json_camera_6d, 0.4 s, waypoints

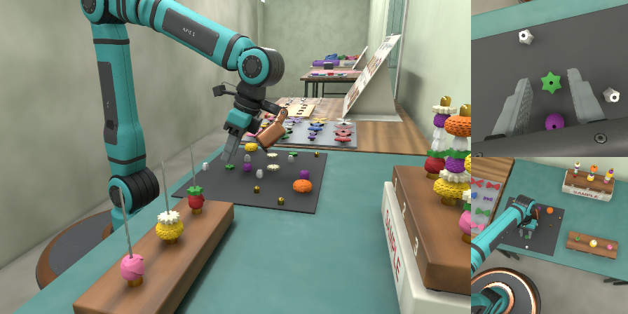R -15 -9 818, -33 85 41, 30 -31 90, 38. Camera 301, -4 -95 -32
{"arm": {"position": [-0.015, -0.009, 0.818], "rotation": [-0.895, -0.417, 0.157, 0.304, -0.314, 0.899], "gripper": 0.038}}

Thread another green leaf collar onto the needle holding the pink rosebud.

{"arm": {"position": [-0.014, 0.013, 0.825], "rotation": [-0.895, -0.418, 0.156, 0.304, -0.315, 0.899], "gripper": 0.047}}
